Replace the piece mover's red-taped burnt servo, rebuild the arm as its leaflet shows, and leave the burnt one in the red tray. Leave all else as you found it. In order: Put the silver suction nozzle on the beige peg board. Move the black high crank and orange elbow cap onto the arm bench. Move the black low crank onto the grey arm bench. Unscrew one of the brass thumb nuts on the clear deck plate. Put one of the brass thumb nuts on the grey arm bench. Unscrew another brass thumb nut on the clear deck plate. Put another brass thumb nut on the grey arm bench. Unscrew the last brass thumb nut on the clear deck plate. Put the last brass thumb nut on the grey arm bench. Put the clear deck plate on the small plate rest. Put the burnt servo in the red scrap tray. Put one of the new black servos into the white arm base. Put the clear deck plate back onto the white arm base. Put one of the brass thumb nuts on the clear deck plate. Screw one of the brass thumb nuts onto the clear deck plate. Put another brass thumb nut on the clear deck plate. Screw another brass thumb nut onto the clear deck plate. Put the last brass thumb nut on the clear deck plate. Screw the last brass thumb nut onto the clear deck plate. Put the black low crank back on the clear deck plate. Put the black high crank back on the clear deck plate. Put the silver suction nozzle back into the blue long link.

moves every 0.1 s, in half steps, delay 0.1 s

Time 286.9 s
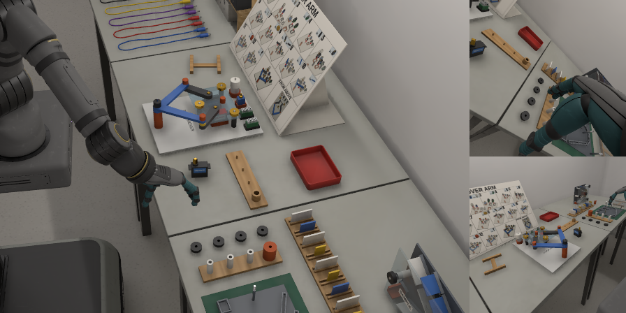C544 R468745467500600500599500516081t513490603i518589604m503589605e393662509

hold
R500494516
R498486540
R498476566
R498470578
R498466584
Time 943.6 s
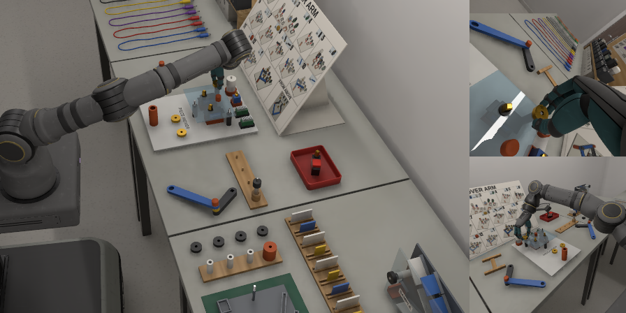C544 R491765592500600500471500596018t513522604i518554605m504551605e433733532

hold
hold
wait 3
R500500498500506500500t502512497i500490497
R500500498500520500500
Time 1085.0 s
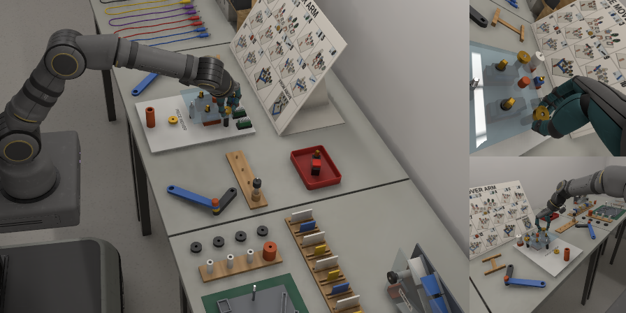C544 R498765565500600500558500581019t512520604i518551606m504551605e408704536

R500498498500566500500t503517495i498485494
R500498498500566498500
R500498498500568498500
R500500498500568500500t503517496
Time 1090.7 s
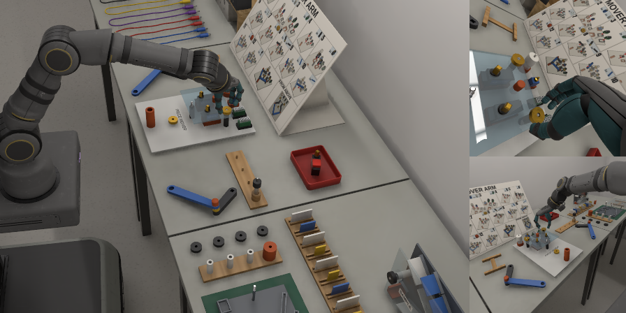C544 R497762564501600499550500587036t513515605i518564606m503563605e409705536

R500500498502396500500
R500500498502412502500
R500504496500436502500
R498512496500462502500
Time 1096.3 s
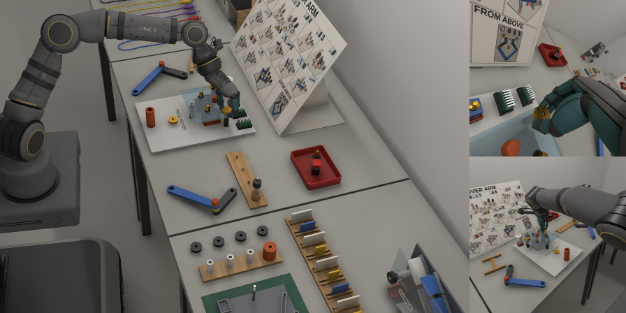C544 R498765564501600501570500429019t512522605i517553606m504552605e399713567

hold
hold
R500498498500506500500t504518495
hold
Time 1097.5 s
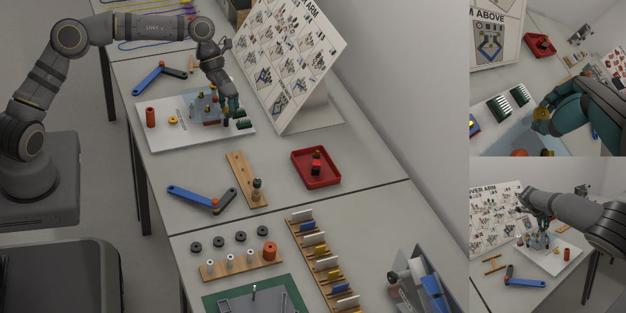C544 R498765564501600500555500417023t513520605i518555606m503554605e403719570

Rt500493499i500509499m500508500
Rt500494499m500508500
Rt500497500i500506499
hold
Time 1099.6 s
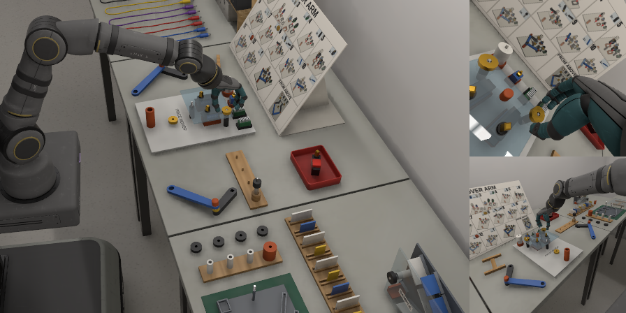C544 R497762564500600499589500545036t513515605i518564605m503563605e399700541

R500496500504388500500
R500498500504388500500
R498498498502388500500e590564488
R500500498502396502500
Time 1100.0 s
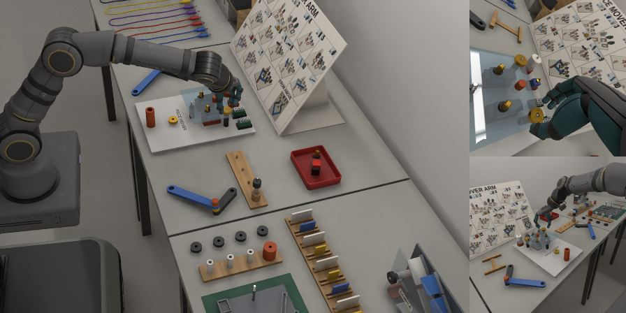C544 R498762564501600499543500590036t513515605i518564605m503563605e413707536

R500502498502412502500
R500506498502434502500
R498512498
R498518498500482500500
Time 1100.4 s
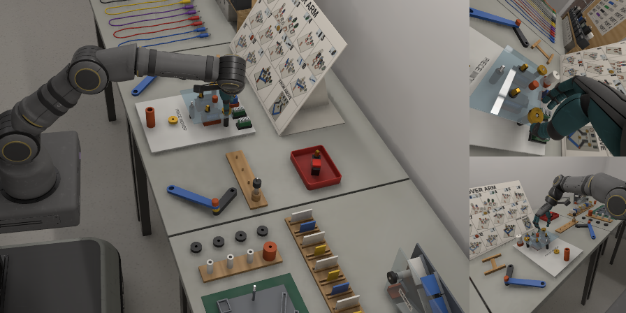C544 R498762564501600500499500600036t513515605i518564605m503563605e423717535

R498520498
R500518498
hold
hold
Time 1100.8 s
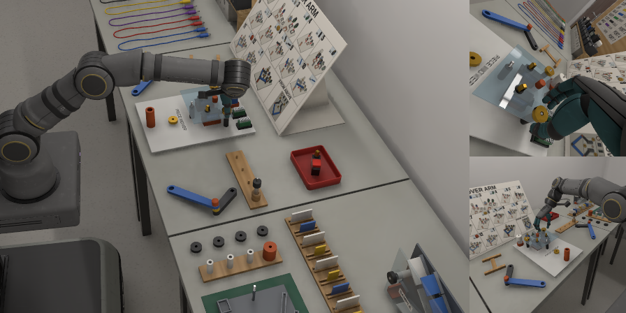C544 R497765564501600500494500600036t513515605i518564605m503563605e424718535

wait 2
Rt500503500i500498500m500498500
Rt500505500i500495500m500495500
Rt500505500m500495500
Rt500505500i500496500m500495500
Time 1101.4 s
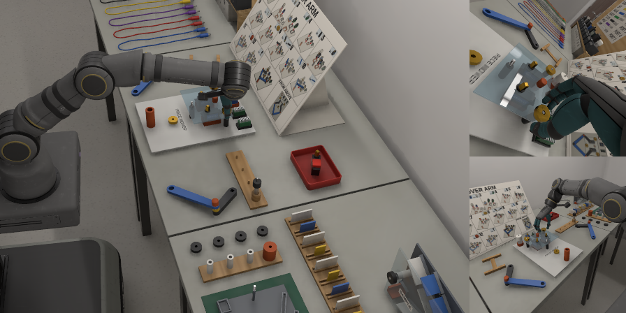C544 R497765564501600500494500600033t513517605i518562605m503562605e424718535

Rt500504500i500496500m500495500
Rt500504500i500496500m500495500
Rt500504500i500496500m500495500
Rt500500499m500495500
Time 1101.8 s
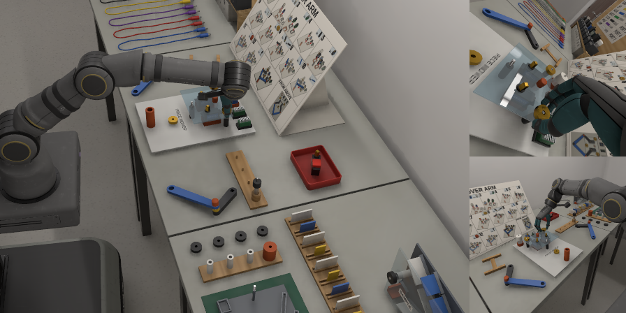C544 R497765564501600500494500600022t513522605i518557605m503555605e424718535

Rt500503499m500499499
Rt501510497i500495498m500498498
Rt501516496i500491498m500496498
Rt501517495i500491497m500495498
Ri499490497
Rm500494498
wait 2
R498500500500506500500
R498500500500522500500
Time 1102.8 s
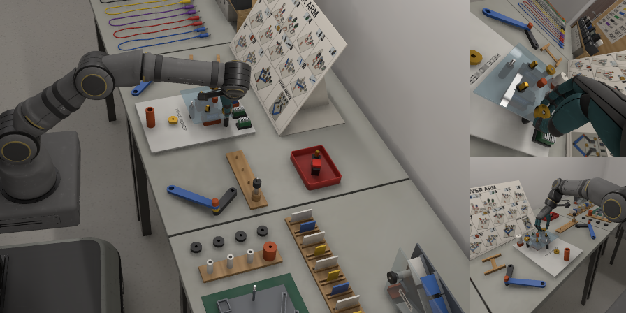C544 R497765564501600500494500600018t513524604i517556605m503553605e424718535

R498500500500540500500
R500498500500554500500
R500498500500562500500
R500498500500566500500
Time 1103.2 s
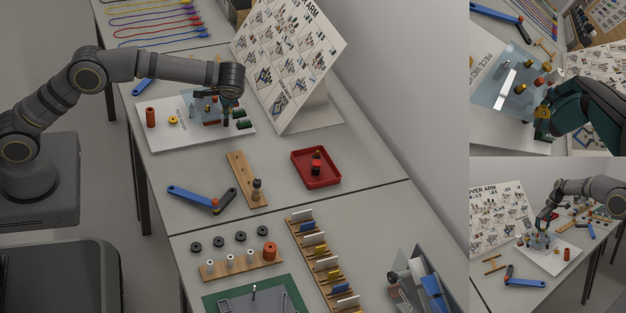C544 R497765564501600500510500600018t512524604i517555605m503553605e420713535

R500498500502566500500
R502498500502568500500
R502498500502568500500
R502498500500568500500
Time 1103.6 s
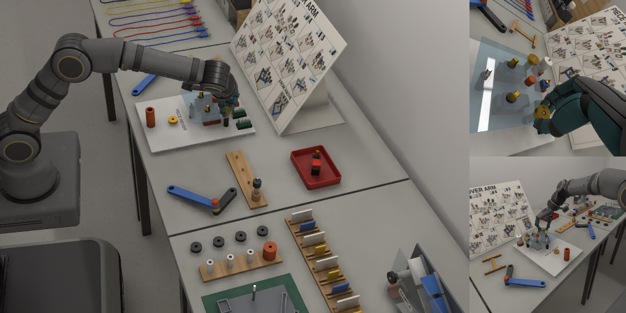C544 R497765564500600500543499590018t512524604i517555605m503553605e412707536

R502498500500568500500
R502498500500566500500
R502498502500566500500t504516495m501495498
R500498502500566500500
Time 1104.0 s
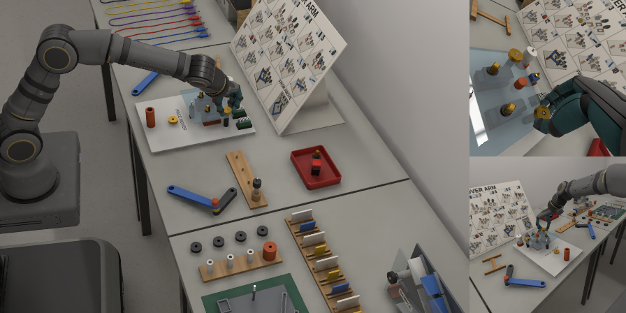C544 R497765564500600500572500569018t512523604i517555605m503553605e404702538

R500498502500568498500
R500498502500568498500
R500498502500568500500e472498542
R500500502500568500500
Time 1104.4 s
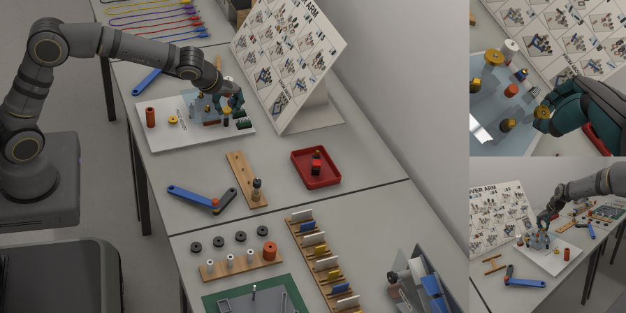C544 R497765564500600500592499540018t512523604i517555605m503553605e399700541

R502500502500568500500
R502500502500568500500
R502500502500566500500
R502498502498568500500
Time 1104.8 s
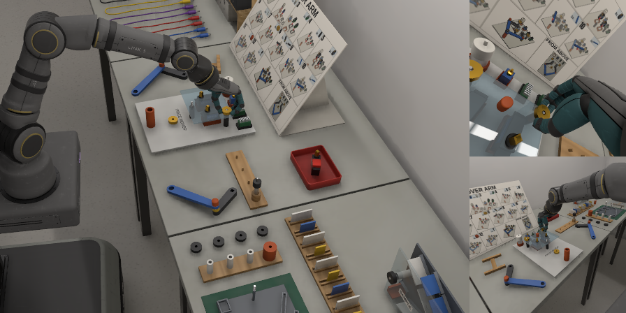C544 R498765564500600501600500505018t512523604i517555605m503553605e396701549

R502498502498568500500
R502498502498568500500
R502498500498568500500
R502500500500568500500
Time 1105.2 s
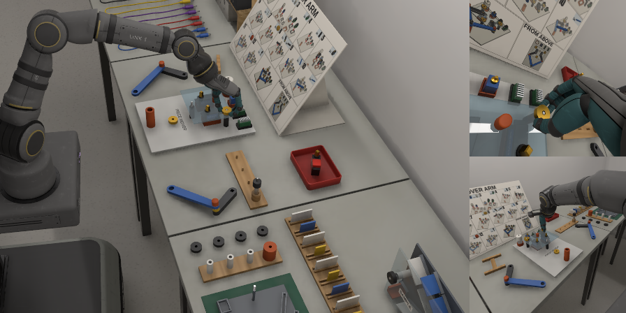C544 R498765564500600501595500470018t512523604i517555605m503553605e395705558

R502498500500568500500
R502498500500568500500
R502498500498566500500
R502498500498562500500
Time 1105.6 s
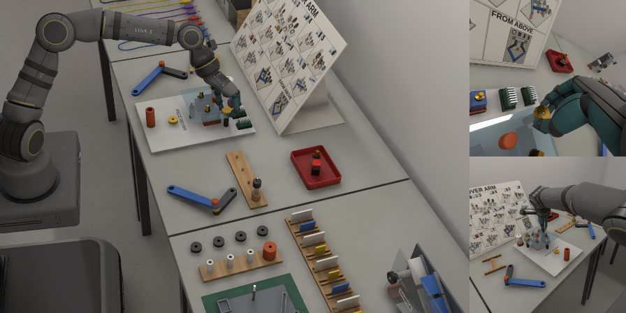C544 R498765564501600501579500439018t512523604i517555605m503553605e398712566

R502500500498552500500
hold
R502500500500518502500
hold
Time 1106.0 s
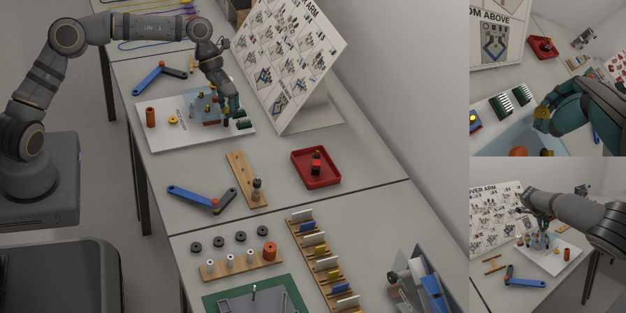C544 R498765564501600500558499418019t512523604i517555605m503553605e402719570

hold
hold
hold
R500500498500500500500
hold
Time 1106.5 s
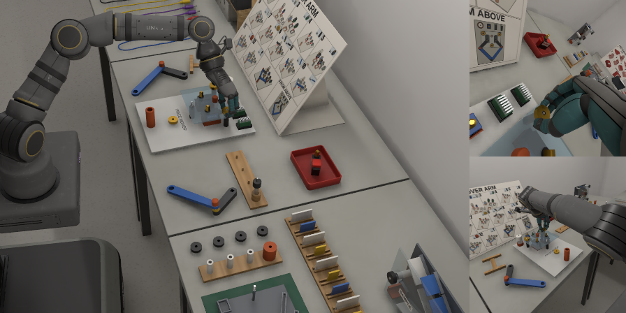C544 R498765564501600500555500417019t512523604i517555605m503553605e403720570

hold
hold
R500500498500500500500
hold
hold
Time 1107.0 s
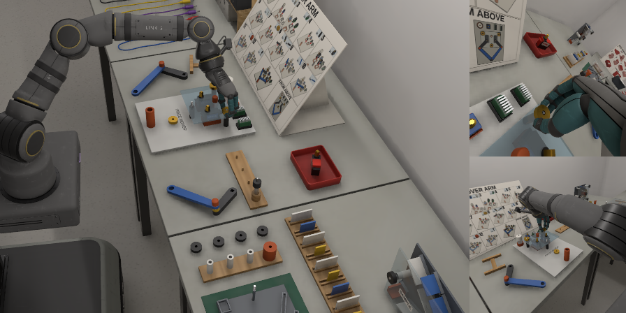C544 R498765564502600501555500417018t512523604i517555605m503553605e403719570

hold
Rt503512497i500493498m500496499
Rt501504499i500498499m500499499
Rt500499500i500501500m500501500
Rt500499500i500501500m500501500
Rt500498500i500502500m500502500
Rt500498500i500502500m500503500
Rt500494500i500506500m500508500
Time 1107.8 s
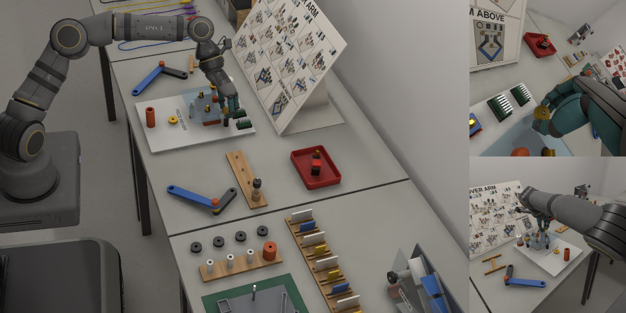C544 R498765564501600501555500417024t512521604i518558605m503556605e403719570

Rt500494500m500508500
hold
hold
R502498498
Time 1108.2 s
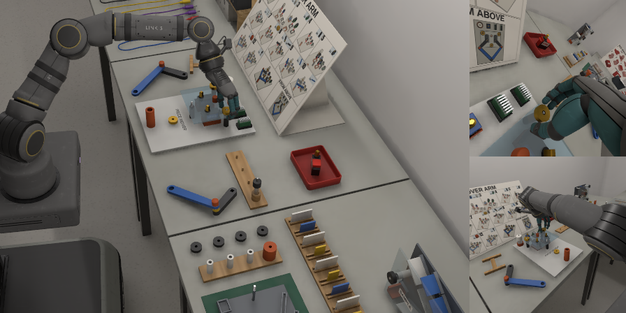C544 R498766564501600500555500417035t512515604i518563605m503563605e403719570

R502490498i500501500
R502482498500498502500
R502478498500484502500
R500480500500464500500
R500486500500438500500
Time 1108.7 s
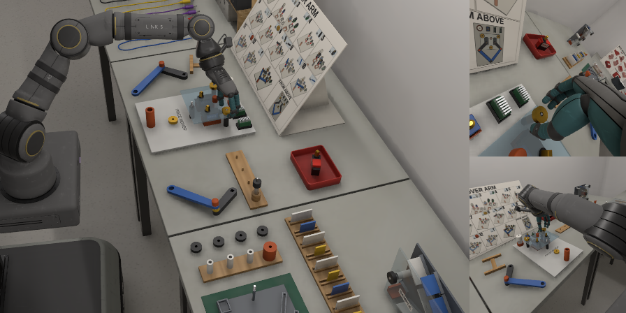C544 R498763564501600500558500418036t512515604i518564605m503564605e402718569

R500492500500416500500
R500496500498400500500
R500498500498394500500
R500498500500390498500
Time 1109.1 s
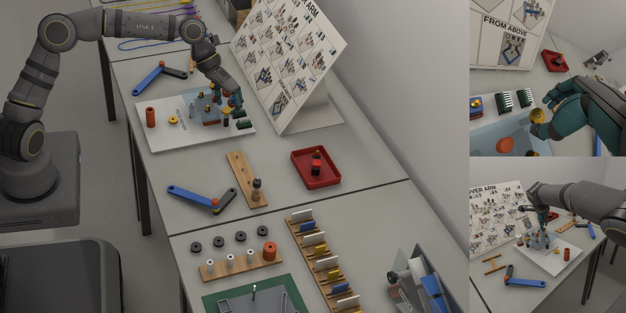C544 R498762564500600501583500444036t512515604i518564605m503564605e397710564

R500500500500390500500
R500498498500390498500
R500496500500390498500
R500494498502390498500
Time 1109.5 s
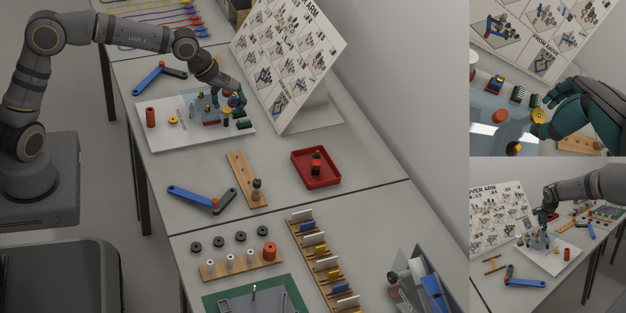C544 R498763564500600500600501505036t512515604i518564605m503564605e396701546

R500494498502390498500
R500494498502390498500
R500496500502390500500
R500498500502390500500
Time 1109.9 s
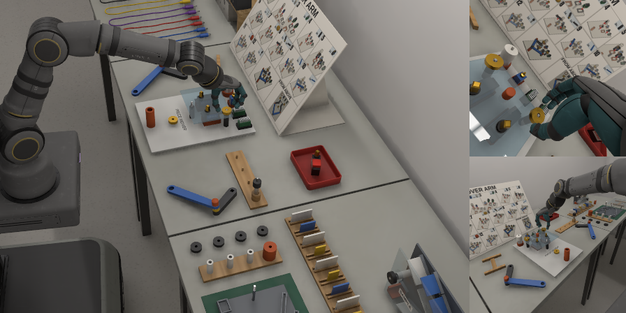C544 R497762564500600499581500559036t512515604i518564605m503564605e402701538

R500500500502388500500e582548486
R500500500502388500500
R500500500502392502500
R500500498502406502500
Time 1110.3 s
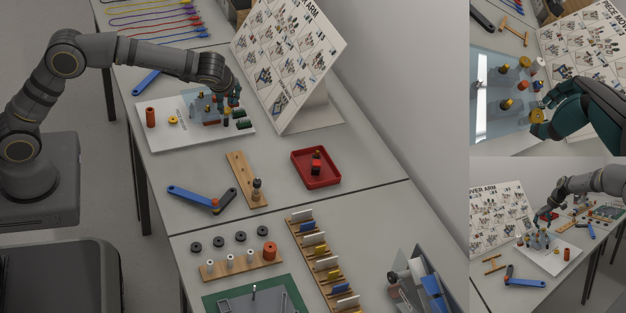C544 R497762564501600499542500591036t512515604i518564605m503564605e411706537

R498502496502424502500
R498508496502450502500
R498514498
R500518500
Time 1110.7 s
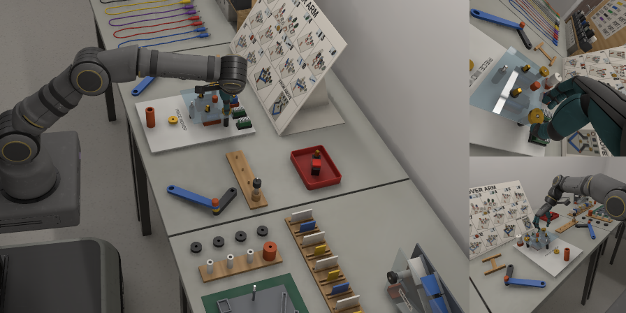C544 R497762564501600500498500600036t512515604i518564605m503564605e422716535

R502518498
R502512498
hold
hold
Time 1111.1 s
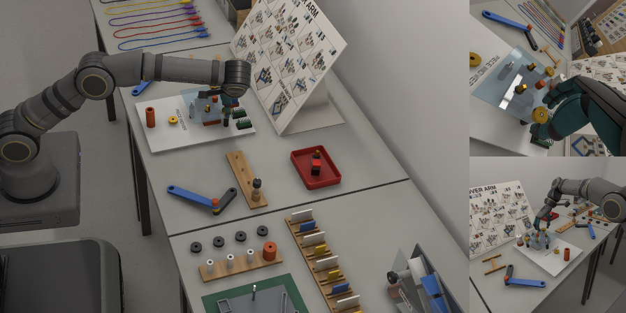C544 R497765564500600500494500600036t512515604i518564605m503564605e424718535

hold
hold
Rt501505500i500496500m500495500
hold
Ri500496500
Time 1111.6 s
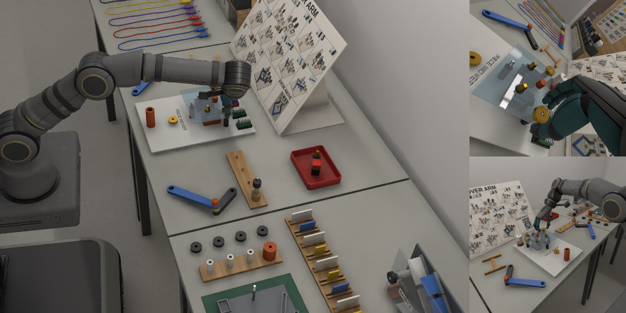C544 R497765564500600500494500600033t512516604i518562605m503562605e424718535

Rt500504500i500496500m500495500
Rt500503500i500496500m500495500
Rt500503500m500495500
Rt500499500i500496500m500495500
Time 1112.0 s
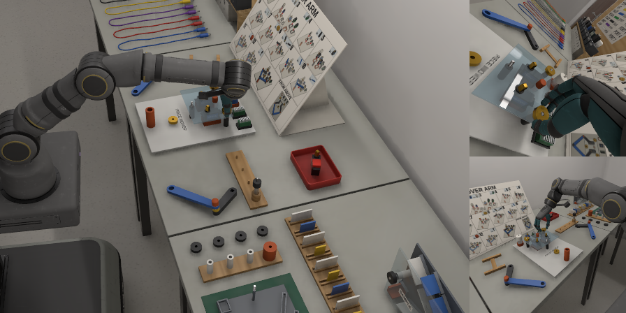C544 R497765564500600500494500600024t513520604i518557605m503556605e424718535

R500500500i500496500m500495500
Rm500495500
Rt500504499i500499499m500499499
Rt501510498i500497499m500499499
Rt501516497i500493498m500497498
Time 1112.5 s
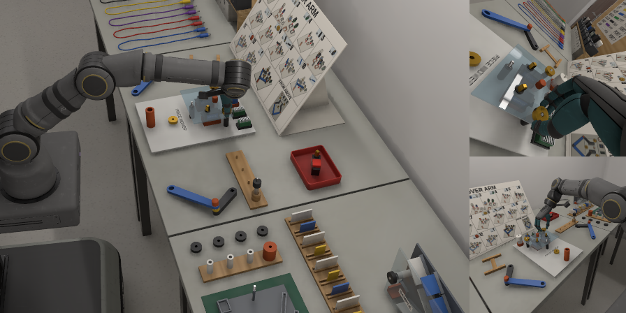C544 R497765565500600500494500600021t513519604i518554605m503552606e424718535

Rt501515496i500492498m500496498
Rt501512497m501495498
Rt501510497i499493498
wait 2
R500500498500510500500t501511498m500496499
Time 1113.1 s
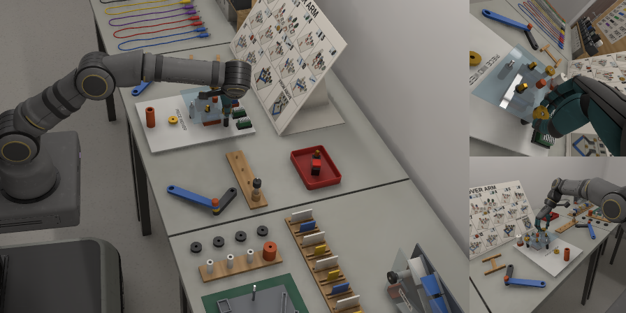C544 R497765564500600500494500600019t513522604i518554605m504552605e424718535

R500500498500524500500
R500500498500542500500
R500500500500554500500
R500500500500562500500
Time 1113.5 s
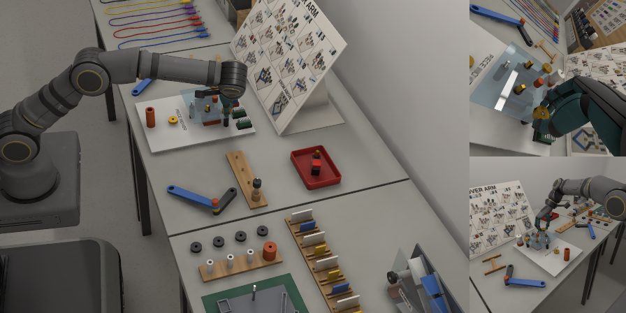C544 R497765564500600500507500600019t512522604i517554605m504552605e422716535

R500500498500566500500
R500500498500568500500
R500500498500568500500t502513497
R500500498500568500500i500493498m500495498
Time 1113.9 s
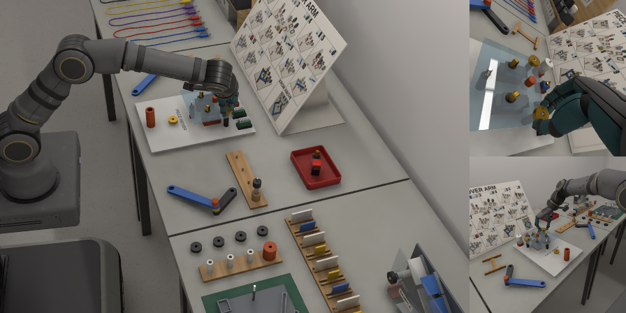C544 R498765564500600500540500592019t512522604i517554605m504552605e414708536

R500500498500568500500t503515496i500491498
R500498498500568498500t503516495i500491497m500494497
R500498500500566498500
R500498500500566498500t503515496i499490497
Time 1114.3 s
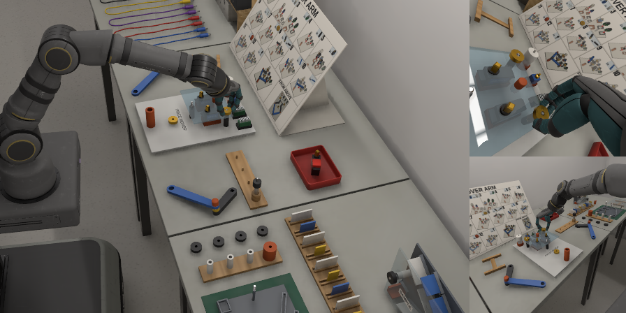C544 R498765564500600500570500572018t512523604i518554605m503552605e406703538

R500498500500566500500
R500498500502568500500
R500498500500568500500e470494536
R500500500500568500500
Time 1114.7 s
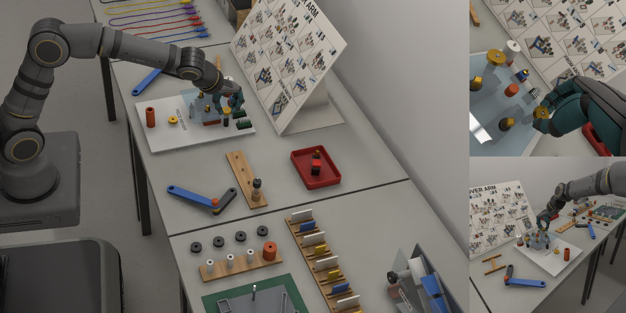C544 R498765564500600500590500543018t512523604i518555605m503552605e400701540

R500500500500568500500
R500500500500568500500
R500500500500568500500
R498500500498568500500
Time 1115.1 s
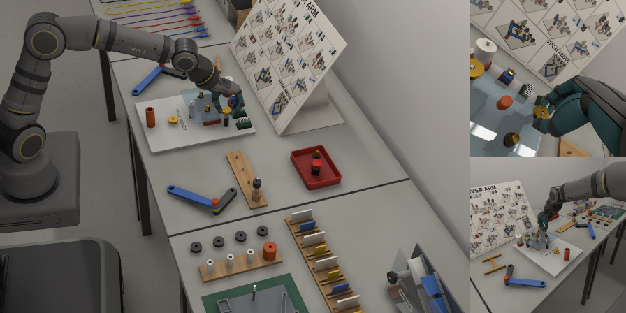C544 R498765564500600501600500509018t513523604i518555605m503552605e396701546

R498498500498568500500
R498498500498568500500
R498500500498568500500
R500500500500568500500
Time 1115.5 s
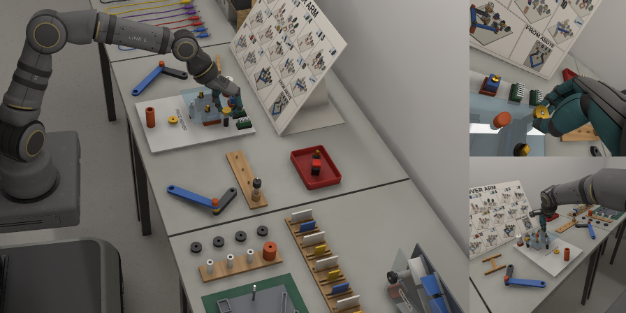C544 R498765564500600501596500473018t513523604i518555605m503552605e395704555

R500500500500568500500
R500500500500568500500e520554558
R500500500498568500500
R500500500498566500500
